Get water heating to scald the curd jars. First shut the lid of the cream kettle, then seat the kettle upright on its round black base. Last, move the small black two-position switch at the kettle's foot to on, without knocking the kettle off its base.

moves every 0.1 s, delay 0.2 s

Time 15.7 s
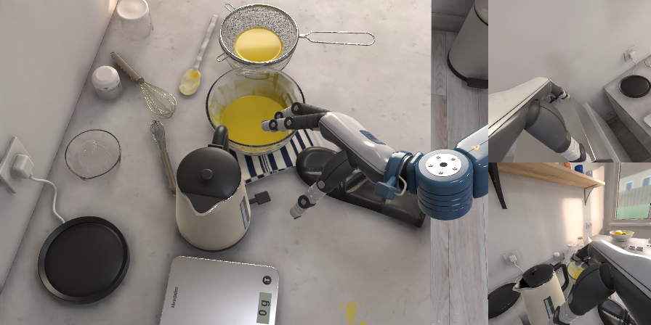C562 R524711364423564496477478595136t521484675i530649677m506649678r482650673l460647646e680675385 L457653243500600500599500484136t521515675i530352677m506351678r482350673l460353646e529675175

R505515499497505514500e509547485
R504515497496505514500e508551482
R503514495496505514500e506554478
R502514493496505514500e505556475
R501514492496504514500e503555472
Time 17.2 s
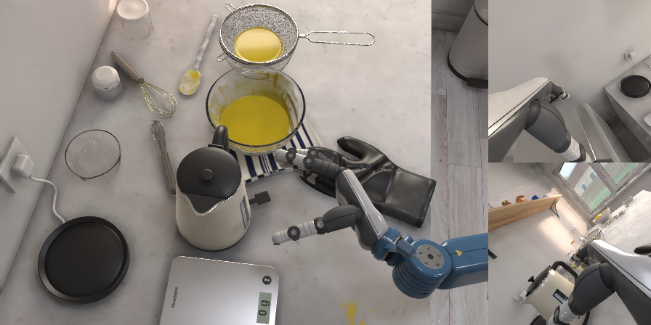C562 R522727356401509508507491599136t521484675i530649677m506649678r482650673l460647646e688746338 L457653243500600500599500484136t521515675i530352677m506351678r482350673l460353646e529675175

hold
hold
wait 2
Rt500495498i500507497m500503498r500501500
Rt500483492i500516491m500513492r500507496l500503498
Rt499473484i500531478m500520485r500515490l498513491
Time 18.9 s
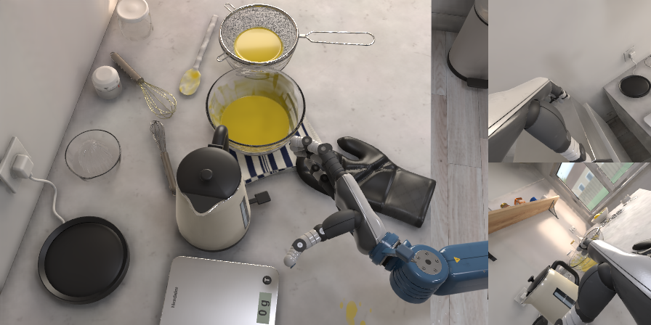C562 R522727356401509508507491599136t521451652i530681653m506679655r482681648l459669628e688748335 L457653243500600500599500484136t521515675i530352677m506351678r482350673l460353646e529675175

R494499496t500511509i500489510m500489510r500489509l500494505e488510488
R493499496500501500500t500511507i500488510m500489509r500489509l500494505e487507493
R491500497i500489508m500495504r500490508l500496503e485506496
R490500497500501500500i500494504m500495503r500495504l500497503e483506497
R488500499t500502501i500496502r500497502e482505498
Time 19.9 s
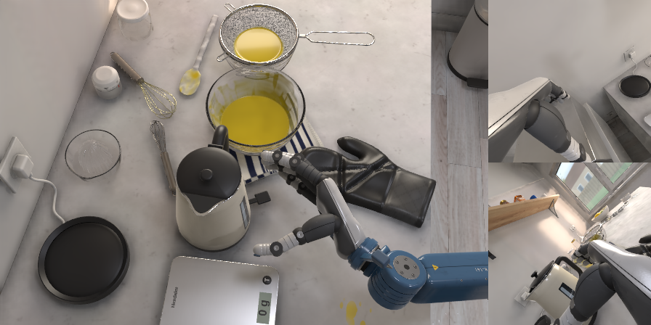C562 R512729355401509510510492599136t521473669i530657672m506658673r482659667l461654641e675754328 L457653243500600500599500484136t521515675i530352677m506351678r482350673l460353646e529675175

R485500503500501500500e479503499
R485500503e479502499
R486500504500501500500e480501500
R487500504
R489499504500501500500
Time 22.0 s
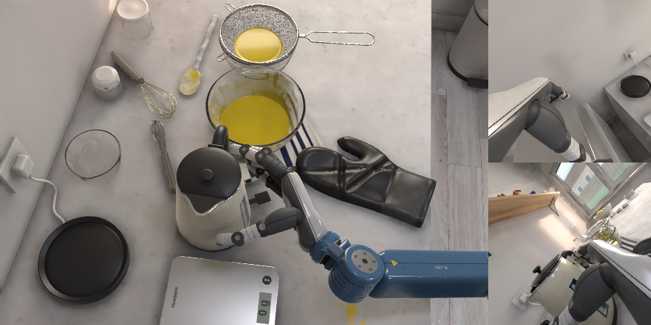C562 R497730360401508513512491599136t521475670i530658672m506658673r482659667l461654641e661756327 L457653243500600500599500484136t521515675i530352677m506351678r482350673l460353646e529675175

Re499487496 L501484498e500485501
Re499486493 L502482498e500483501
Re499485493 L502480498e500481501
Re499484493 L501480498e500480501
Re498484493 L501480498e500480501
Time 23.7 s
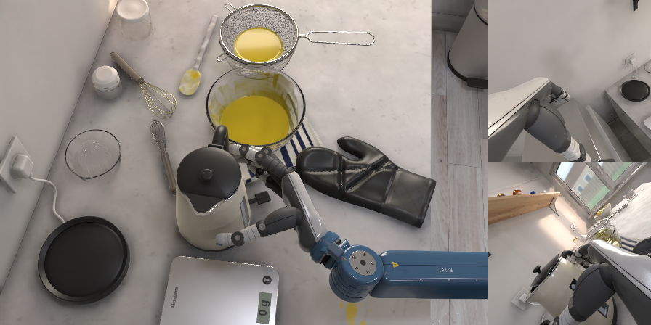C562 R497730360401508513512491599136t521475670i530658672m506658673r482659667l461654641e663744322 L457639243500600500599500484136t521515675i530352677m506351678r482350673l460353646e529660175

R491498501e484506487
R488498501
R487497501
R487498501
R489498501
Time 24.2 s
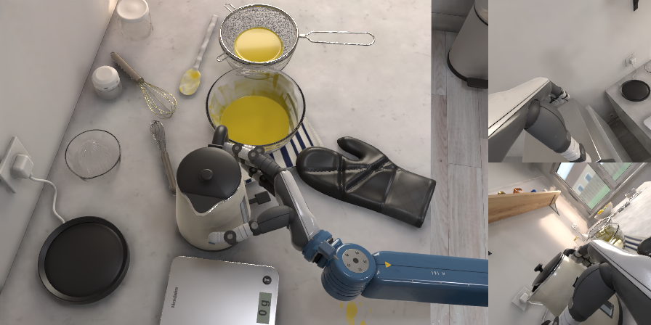C562 R492730360401508512512491599136t521475670i530658672m506658673r482659667l461654641e657746317 L457638243500600500599500484136t521515675i530352677m506351678r482350673l460353646e529660175

R491497500
R494498500
hold
hold
hold
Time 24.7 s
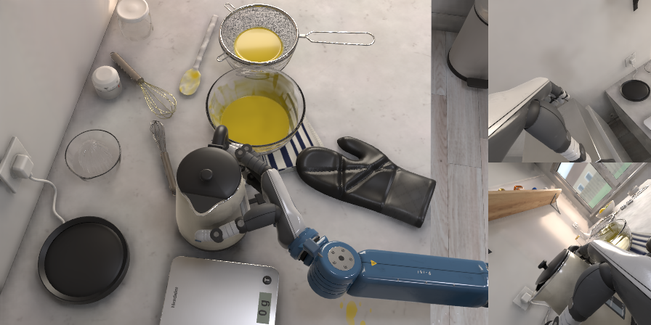C562 R487730361401508513512491599136t521475670i530658672m506658673r482659667l461654641e653746317 L457639243500600500599500484136t521515675i530352677m506351678r482350673l460353646e529660175

Rt500504502i500494503m500496502r500497502l500491506
Rt500506503i500492504m500494503r500496503l500490506
Ri500492504r500496503
Rt500504502i500494503m500495503r500495503l500497502
Rt500503502i501495502m500495502r500495503l499499501
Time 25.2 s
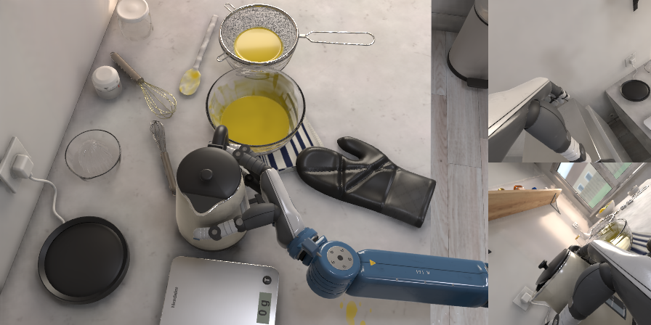C562 R487730361401508513512492599136t521480673i529651676m506653676r482655670l461642648e653746317 L457638243500600500599500484136t521515675i530352677m506351678r482350673l460353646e529660175

Rt500503502i501495502m500495502r500495502l499500500
Rt500504502i501500500m500495501r500495501
Rt500506502m500495500r500494500l500501499
Rt500501500m500496500r500495500
Rm500496500r500495500
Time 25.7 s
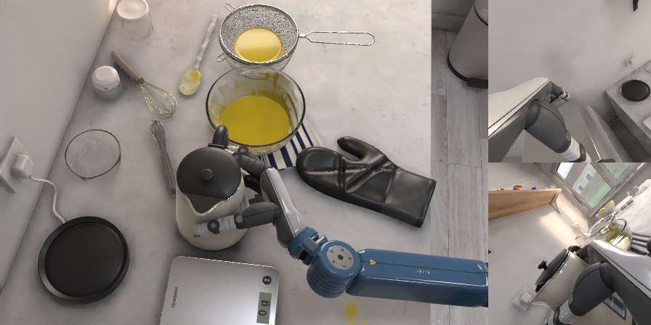C562 R487730362401508513512492599136t521483675i530649677m506646678r483647673l461640650e653746317 L457638243500600500599500484136t521515675i530352677m506351678r482350673l460353646e529660175

Rm500495500r500495500
Rm500495500r500495500
Rm500495500r500495500
R500498498500501500500m500495500r500494500
Rm500495500r500499500
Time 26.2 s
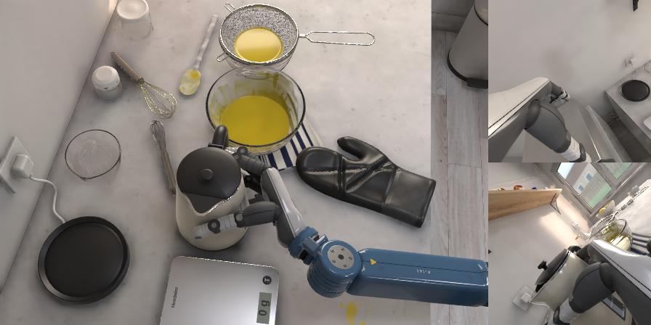C562 R487730362401509513512491599136t522480674i530649677m506638678r483639672l461639650e653746317 L457638243500600500599500484136t521515675i530352677m506351678r482350673l460353646e529660175

Rt499513504i500496501m500499500r500499500l499499501
Rt498524506i500490503m500497500r500498501
R500498497t499533506i500484504m500493500r500495501
Rt500534505i500482504m500491500r500493501
Rt501532505i500482504m500490500
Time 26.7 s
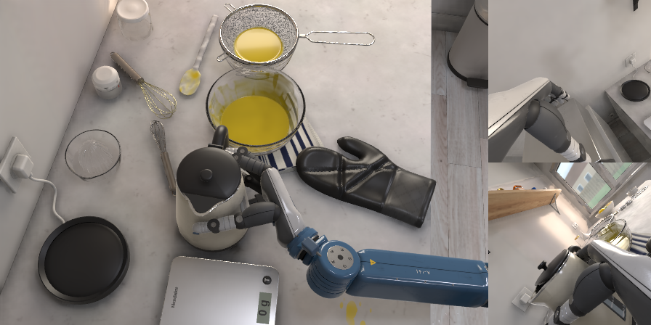C562 R487730362401509513513492599132t521488676i530647678m506637678r483638673l460638650e653746317 L457638243500600500599500484136t521515675i530352677m506351678r482350673l460353646e529660175

Ri500483504l500501500
Rt501530505
hold
hold
R499497497
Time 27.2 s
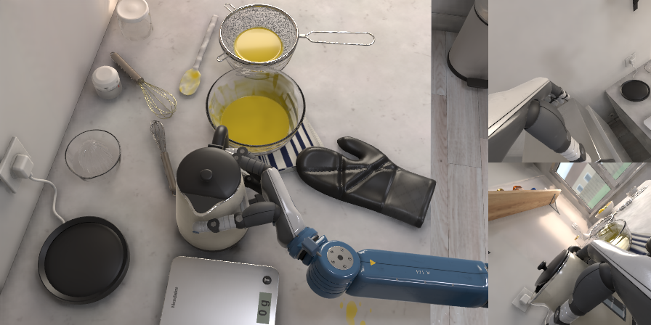C562 R487730362401508514513492599131t521488676i530646678m506635678r483637673l460638651e653746316 L457638243500600500599500484136t521515675i530352677m506351678r482350673l460353646e529660175

R499496497
R499494496
R499491496e495497505
R499488496
R499486497t504533506m500493500r500496500
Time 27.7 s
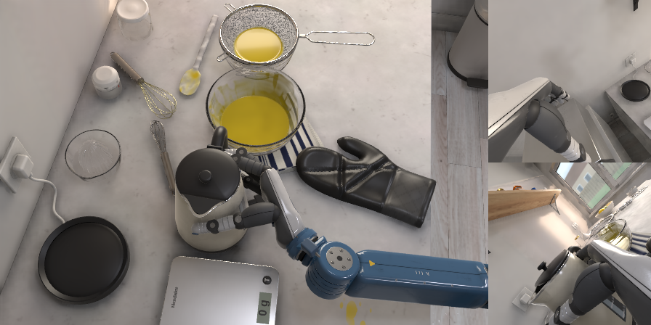C562 R487730361401509514513492599132t520487676i529645678m506635678r482637673l460638651e652746316 L457639243500600500599500484136t521515675i530352677m506351678r482350673l460353646e529660175

R500485498
R501486498
R502487498t506534506r501499500l499501500
R502489498
hold
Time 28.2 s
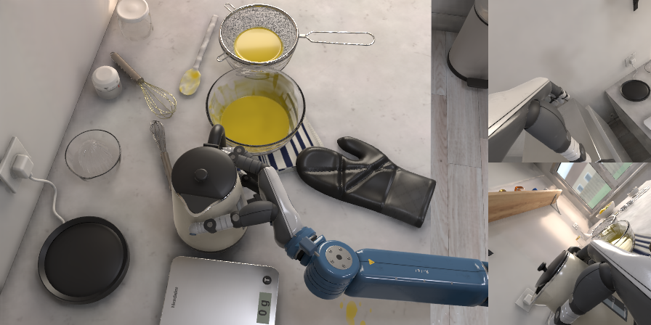C562 R486726360401509513513492599133t519486675i529644678m505635678r482637673l460638651e651745317 L457638243500600500599500484136t521515675i530352677m506351678r482350673l460353646e529660175

R501494498501499499500
Rt506532506r500498501l501501500
hold
R502496498501500500500t507532506r500497501
Ri501486504r500495500l500498501
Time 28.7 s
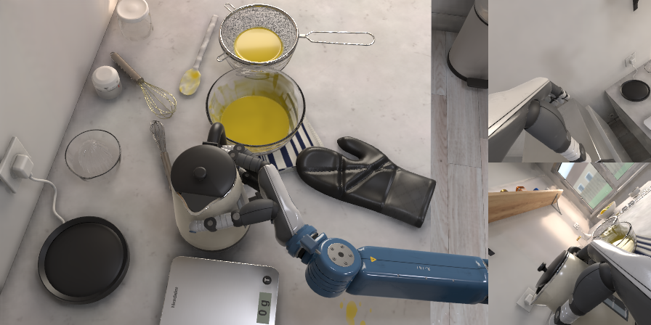C562 R486725360401509513512492599133t520486676i528645678m505635678r482637673l460639650e652745318 L457639243500600500599500484136t521515675i530352677m506351678r482350673l460353646e529660175

hold
R501495499
R501493499t503532505m501492500r500497500
R501491498
R501490498
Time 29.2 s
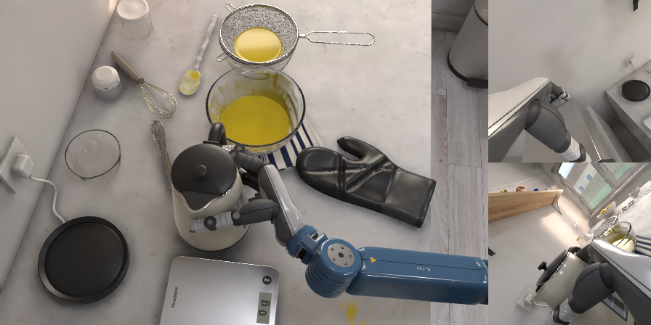C562 R486724361401509513512492599130t523489677i528644678m504636678r482637673l460638650e652745318 L457639243500600500599500484136t521515675i530352677m506351678r482350673l460353646e529660175

R499489498
R498488498501499500500t502528504i502485503m502491500r500495501l499498501
R496487497
R494488497501499500500e488497505
R491488496501499500500t502527504i503490503m501490500r501493501e485497504
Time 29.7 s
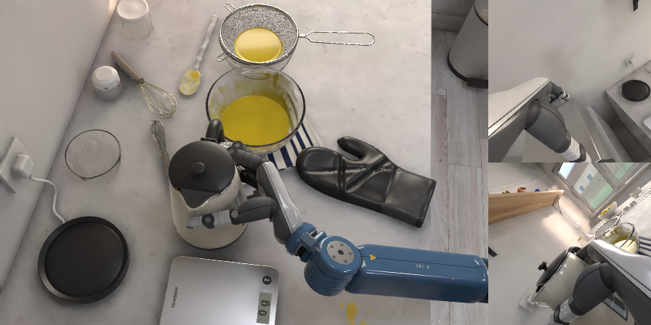C562 R485721360401508512511492599126t522491677i528641679m505636678r481637673l459639650e650745319 L457639243500600500599500484136t521515675i530352677m506351678r482350673l460353646e529660175

R488489496501499500500e483497503
R485489494501499500500e480497501
R482489493501499500500t502527504i502485503m501491500e477496500
R479490491501499500500e474496498
R475492490501499500500e470496495
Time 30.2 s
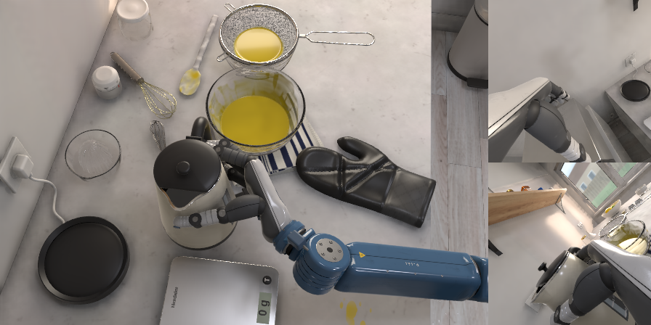C562 R478718358401508510510491599127t521491677i528643679m505635678r481636673l459638651e643744319 L457639243500600500599500484136t521515675i530352677m506351678r482350673l460353646e529660175

R471493488501499500500i503491503e467496493
R467494487501499500500e464494492
R465494485501499501500e461493490
R463496485e460492488
R462497483500498500500e459491487
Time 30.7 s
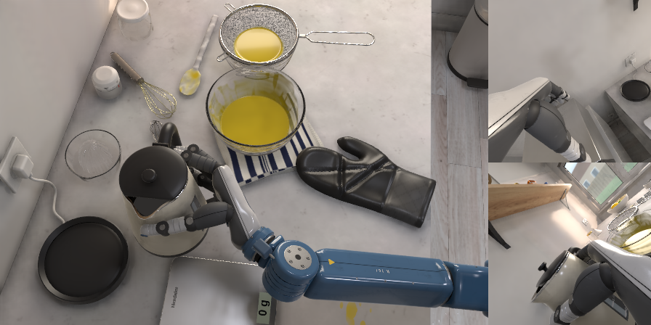C562 R462716353401506509508491599127t521491677i528643679m505635678r481637673l459639651e628742315 L457639243500600500599500484136t521515675i530352677m506351678r482350673l460353646e529660175

R461497483t502526504i502487503l499497501e458489486
R462496482501499500500e459487486
R464497482501499500500e460486486
R466498483i502489503l499501500e462485486
R469498486e465485488
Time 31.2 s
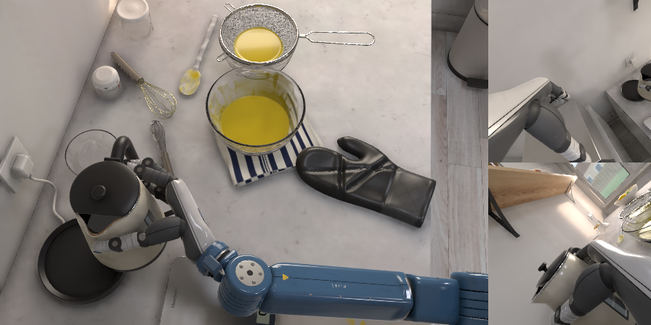C562 R442717345400505506506491599127t520491677i528641679m505635678r481637673l459637651e610737308 L457639243500600500599500484136t521515675i530352677m506351678r482350673l460353646e529660175

R473499486501499500500e468485489
R477500488e472486491
R481501490t505526505r501495500l500497501e476486492
R485499492500499499500
R489500493
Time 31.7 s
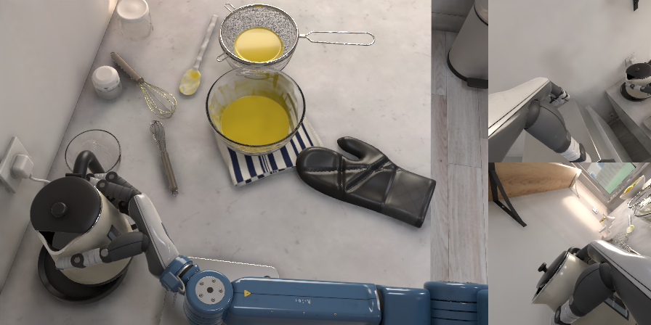C562 R427720339400504505504491599129t519489676i528643679m505635679r481636673l459638651e597732303 L457639243500600500599500484136t521515675i530352677m506351678r482350673l460353646e529660175

R493499495t505527505l500501500
R496500495501500500500
R498498496
R499497497
hold
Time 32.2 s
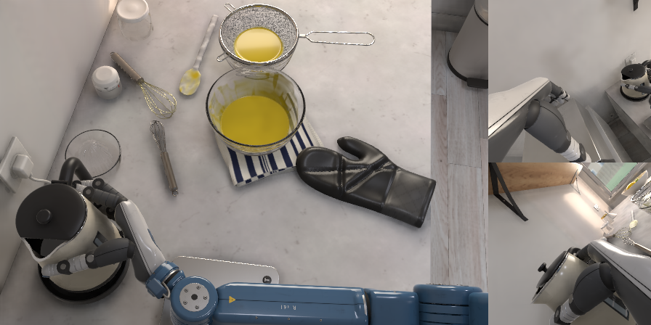C562 R423722338400504504504491600129t520489676i528643679m505635679r482636673l459639650e593729301 L457639243500600500599500484136t521515675i530352677m506351678r482350673l460353646e529660175

hold
hold
Ri502488503l500498501
hold
R502494498
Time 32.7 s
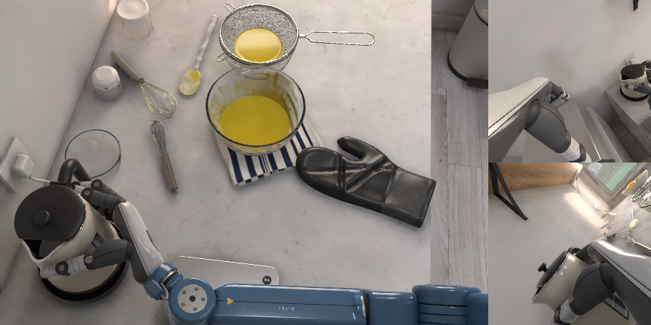C562 R423722338400504504504491600129t520489676i528643679m505635679r482636673l459639650e593729301 L457639243500600500599500484136t521515675i530352677m506351678r482350673l460353646e529660175

R503494498t504526505l500496502
hold
hold
R502494498i503489503l500498501
hold
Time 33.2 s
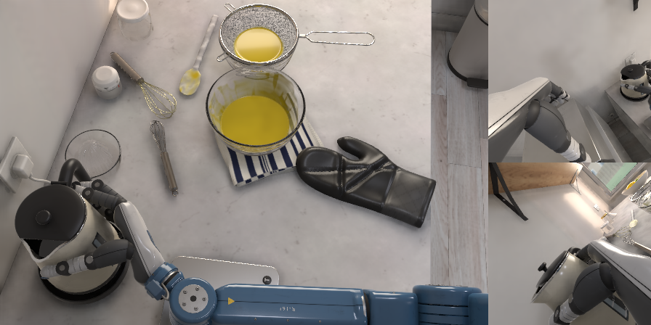C562 R423722338400504504504491600129t521488676i528643679m505635679r482636673l458638651e593730301 L457639243500600500599500484136t521515675i530352677m506351678r482350673l460353646e529660175

hold
hold
R501496498
R501497498
R501498498
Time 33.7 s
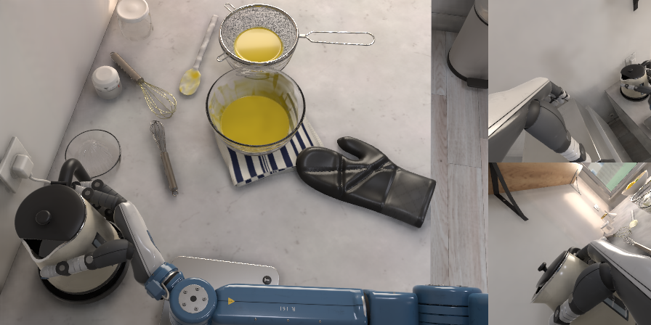C562 R423722338400504504504491600130t521488676i528644678m505635679r482636673l458638651e593730301 L457639243500600500599500484136t521515675i530352677m506351678r482350673l460353646e529660175

R501499498501500501500
R501499498
R502500498t502527505m500492500r500496501l501498501
R502500498502500500500e494497494
R502500498e493499484
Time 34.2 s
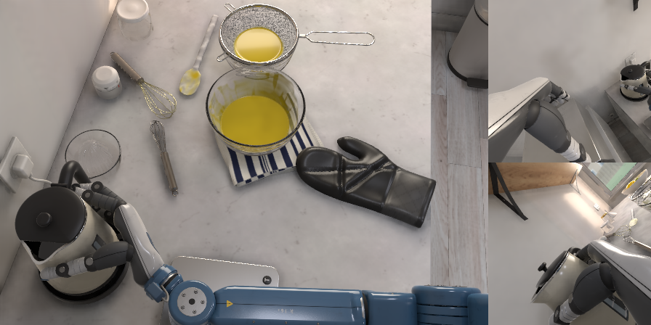C562 R422724337400503504504491600130t521488676i528644678m505635679r481636673l459638651e593729301 L457639243500600500599500484136t521515675i530352677m506351678r482350673l460353646e529660175

R502499498501500501500r501494501e492501477
R503497498e492500475
R503498497e492499478
Re492497487
R502497498
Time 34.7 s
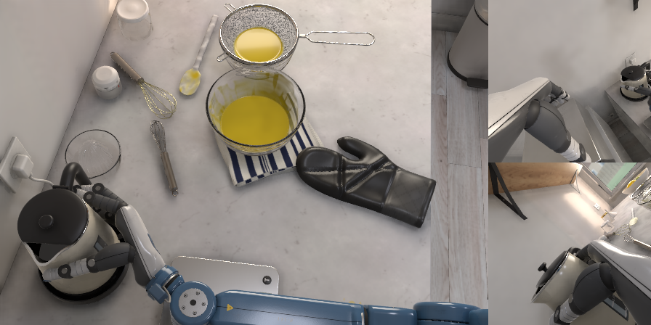C562 R423725337400502503503490599130t521488676i528643679m505635679r482636674l459638651e593731291 L457639243500600500599500484136t521515675i530352677m506351678r482350673l460353646e529660175

hold
hold
hold
R502497499e493496492
R502498498e491496484
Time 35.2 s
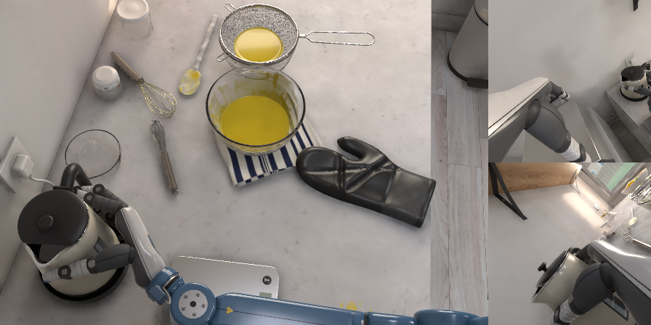C562 R423725337400502504504490599130t521488676i529643679m505635679r482636674l459638651e592732290 L457639243500600500599500484136t521515675i530352677m506351678r482350673l460353646e529660175

R502499497e491496481
R502500497e491496486
Rt500527505r500495500e493496492
hold
R502499498
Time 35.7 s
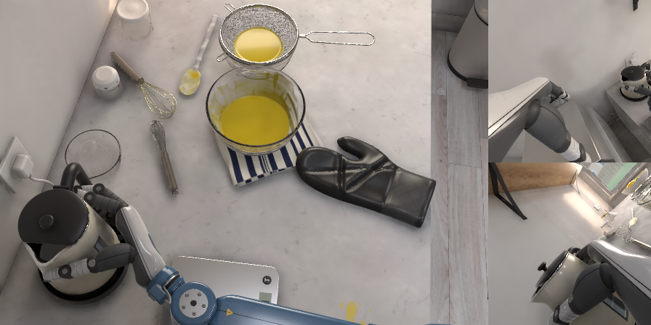C562 R423725337400502504503490599130t523488676i529644679m505635679r482636674l459638651e591732282 L457639243500600500599500484136t521515675i530352677m506351678r482350673l460353646e529660175

Rt498527505
hold
R502501498500500500500t499514503i501494502m500496500r500497500l500499500
R502500497t500501500i500499500m500499500r500499500l499500500e497496508
R502499497t500501500i500501500m500501500r500501500l500501500e497497509
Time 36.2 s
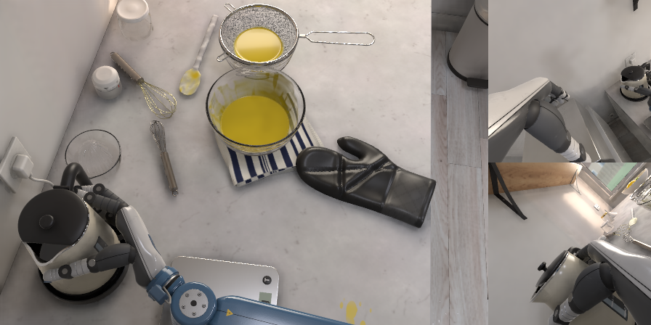C562 R423726337400502503503490599132t523487676i529644678m505635679r482636673l459638651e591732282 L457639243500600500599500484136t521515675i530352677m506351678r482350673l460353646e529660175

Rt499500500e497497506
Rt499500500i500502500m500502500r500502500l500502499
Rt499499499i500502499m500502500r500502500l500502499
Rt499495497i500507497m500506500r500505500l500504498
Rt499488494i501512494m500514499r500513499l500509495
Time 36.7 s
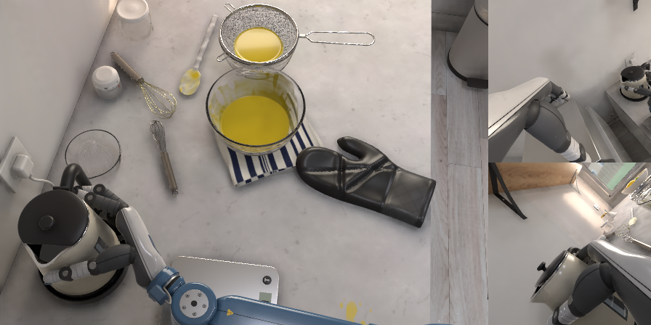C562 R423726337400502504503490599135t523485675i529645678m505637679r482638673l459639650e591732283 L457639243500600500599500484136t521515675i530352677m506351678r482350673l460353646e529660175

Rt499489495i501510495m500516497r500516496l501509495
R502497499t499495497m500513495r500513496l501509494
Rt499501500l500507496
Rt500503501i500502499m500502498l500504497
Rt500502502
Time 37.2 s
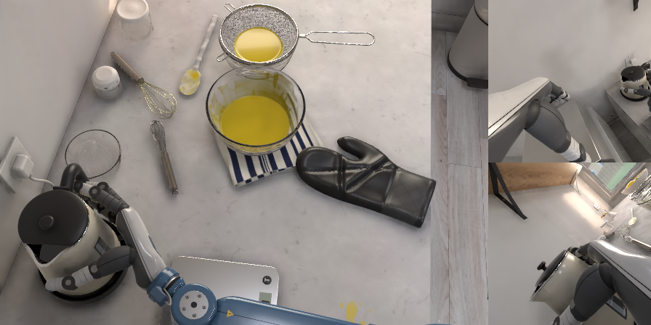C562 R423726337400502504503490599136t521475670i530656672m505655674r482656669l461649645e591732283 L457639243500600500599500484136t521515675i530352677m506351678r482350673l460353646e529660175

Rt500501501l499504497
R503497498i501501500
R506497498i501500500
R509497498l499503498
R512497499
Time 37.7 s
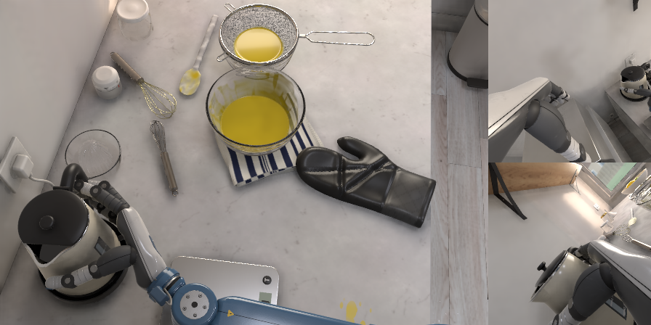C562 R424726337400502504503490599136t521478672i530658672m505656674r482656669l461650644e592733283 L457639243500600500599500484136t521515675i530352677m506351678r482350673l460353646e529660175

R515497499
R518498498i501500501l499504497
R519499497i500499501
R520498497i500498501
R522498499500500499500i499498501l499503498
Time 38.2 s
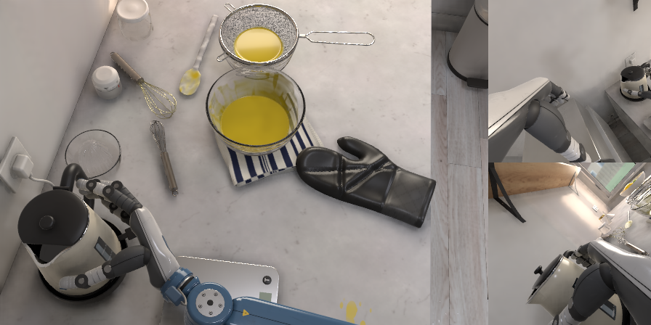C562 R431726337400502504503490599136t521478672i531657672m505656674r482656669l461650644e598737280 L457638243500600500599500484136t521515675i530352677m506351678r482350673l460353646e529660175

R523497501501499497500
R522496504501499494500e516508507
R522496505501498491500l499504497e518507524
R521496507500498489500l499504497e520504541
R520498509501497487500e519500552
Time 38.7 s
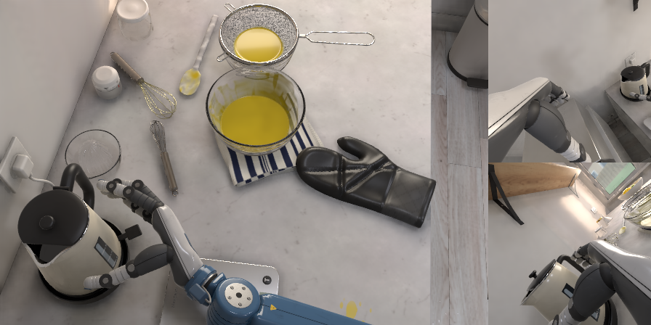C562 R442726338401512502501489599136t521478672i530655673m505656674r482656669l461650644e608743282 L457638243500600500599500484136t521515675i530352677m506351678r482350673l460353646e529660175

R518498509501497485500l499505497e516495558
R517499509501496483500e512491554
R515498509501496482500e506488548
R513498509501495481500l500500499
R512498509501495480500
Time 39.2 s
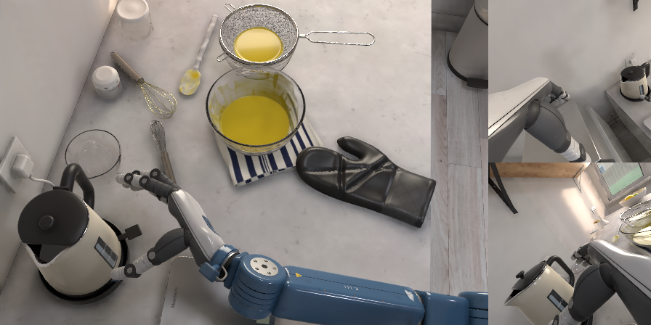C562 R450727342406535499495489599136t521478672i530655673m505655674r482656669l460654641e617742305 L457638243500600500599500484136t521515675i530352677m506351678r482350673l460353646e529660175

R511498510501495480500
R509499510501495479500
R507499509501496479500l499503498
R505499507501496480500e479477524
R504500506501496481500
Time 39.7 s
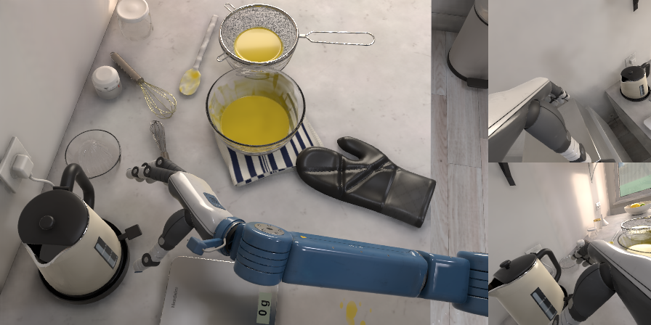C562 R456730347423564494485492598136t521477672i530655673m505655674r482656669l461649645e614734320 L457638243500600500599500484136t521515675i530352677m506351678r482350673l460353646e529660175

R503500507501496481500l499505497
R502500506501496482500
R502501504501497483500
R501501503501497485500
R499501501501497487500
